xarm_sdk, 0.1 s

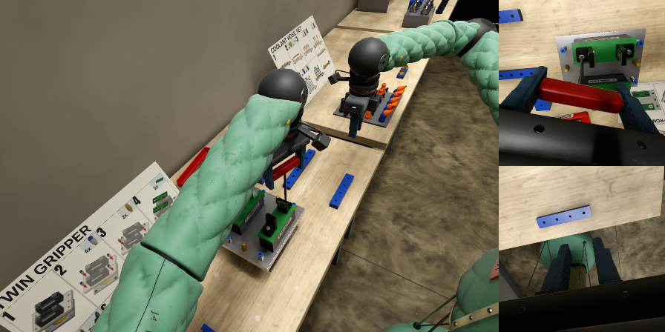R 524 -271 218, -1 1 -100, -1 -100 -1, 28. L 600 7 260, 0 0 -100, 33 95 0, 83. Base. Camera 376 408 738, 45 -56 -70, -83 -54 -11
right.set_servo_cartesian([523.8, -270.6, 218.5, -179.5, 0.6, -0.8])
right.set_gripper_position(215)
left.set_servo_cartesian([599.6, 6.8, 260.1, -179.8, 0.2, 161.0])
left.set_gripper_position(642)
base.move(0.0, 0.0, 0.0)

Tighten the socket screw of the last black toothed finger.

right.set_servo_cartesian([523.7, -270.8, 218.7, -179.5, 0.5, -0.8])
left.set_servo_cartesian([600.3, 6.8, 259.8, -180.3, 0.1, 135.5])
left.set_gripper_position(465)
